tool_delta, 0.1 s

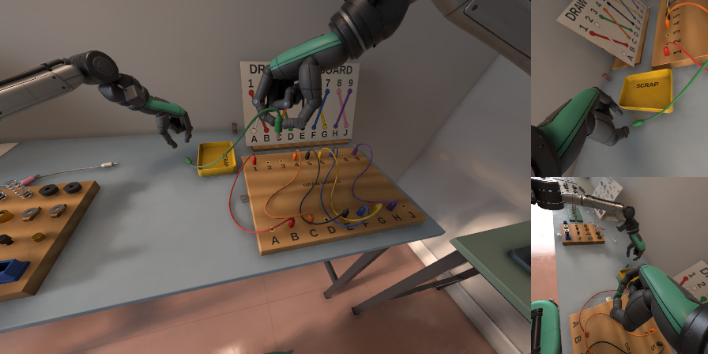R 28 140 266, -15 95 -27, -86 1 50, 2, tips 19 33 107, 20 56 109, 6 45 62, -10 43 56, -22 41 51. L -231 290 445, 0 100 1, -65 1 -76, 12, tips 15 -27 124, 15 -66 125, 6 -43 74, -10 -40 66, -22 -39 59. Base. Camera 1165, 4 69 73, 100 -6 0

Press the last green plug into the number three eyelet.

R500500500500500500498t501507496i501489493m500500500r500500500l500500500 L500500500500500500501t501500499i500501501m500499500r500500500l501500499 B500500500
